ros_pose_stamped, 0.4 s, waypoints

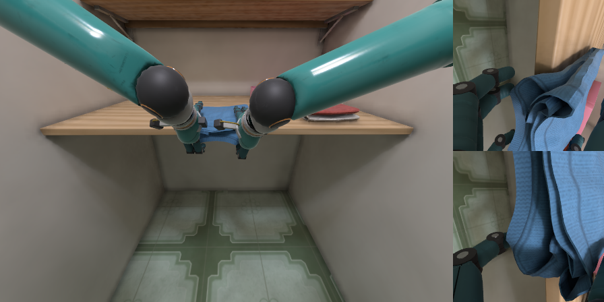R 616 -19 759, 77 17 -62, 63 0 78, 99, tips 0 -16 137, 12 100 131, -12 100 131. L 610 99 773, 78 -2 -63, 63 0 78, 108, tips 0 100 130, 12 -25 147, -12 -25 147. Base. Head 2 28. Camera 189 3 952, 88 3 -47, 3 -100 0
right_pose: {position: {x: 0.6161, y: -0.0191, z: 0.7587}, orientation: {x: 0.610, y: 0.661, z: 0.360, w: 0.247}}
right_gripper: {position: 0.0991}
right_thumb: {thumb_x: 0.0000, thumb_y: -0.0163, thumb_z: 0.1374}
right_index: {index_x: 0.0115, index_y: 0.1001, index_z: 0.1314}
right_middle: {middle_x: -0.0115, middle_y: 0.0998, middle_z: 0.1309}
left_pose: {position: {x: 0.6104, y: 0.0986, z: 0.7728}, orientation: {x: 0.641, y: 0.635, z: 0.297, w: 0.312}}
left_gripper: {position: 0.1078}
left_thumb: {thumb_x: 0.0000, thumb_y: 0.1002, thumb_z: 0.1297}
left_index: {index_x: 0.0115, index_y: -0.0248, index_z: 0.1468}
left_middle: {middle_x: -0.0115, middle_y: -0.0245, middle_z: 0.1466}
base: {forward: 0.0000, left: 0.0000, turn_left: 0.000}
head: {pan: 0.034, tilt: 0.489}

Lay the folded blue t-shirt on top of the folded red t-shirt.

right_pose: {position: {x: 0.6170, y: -0.0190, z: 0.7604}, orientation: {x: 0.610, y: 0.661, z: 0.360, w: 0.248}}
right_gripper: {position: 0.0998}
right_thumb: {thumb_x: 0.0000, thumb_y: -0.0170, thumb_z: 0.1390}
right_index: {index_x: 0.0115, index_y: 0.0996, index_z: 0.1310}
right_middle: {middle_x: -0.0115, middle_y: 0.0998, middle_z: 0.1308}
left_pose: {position: {x: 0.6117, y: 0.0987, z: 0.7753}, orientation: {x: 0.641, y: 0.635, z: 0.297, w: 0.312}}
left_gripper: {position: 0.1079}
left_index: {index_x: 0.0115, index_y: -0.0248, index_z: 0.1470}
left_middle: {middle_x: -0.0115, middle_y: -0.0245, middle_z: 0.1467}
base: {forward: 0.0002, left: 0.0000, turn_left: 0.000}
head: {pan: 0.033, tilt: 0.489}
